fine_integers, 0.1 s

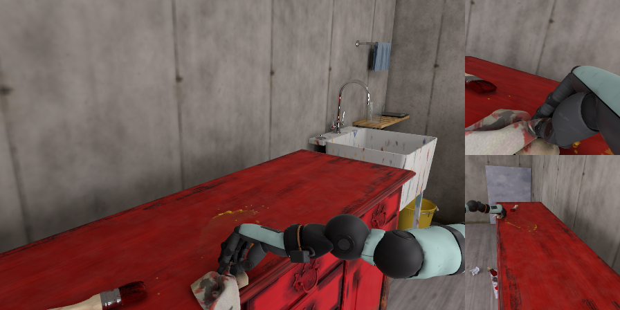R 499 497 969, 45 44 -78, 87 -2 49, 0, tips 13 40 125, 21 51 126, 5 53 127, -10 42 119, -28 48 109. Base. Camera 86 899 1360, 67 -69 -27, -72 -69 -1
49932,49694,96851,19621,21695,10312,0,1270,3972,12455,2069,5060,12572,500,5296,12661,-1032,4165,11896,-2833,4834,10914,0,0,0

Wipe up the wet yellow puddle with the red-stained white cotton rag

50202,47557,96440,19838,21408,10096,0,2143,8435,9676,1870,2472,11167,500,3774,11768,-1043,4188,11914,-2873,4806,10879,1,-1,0
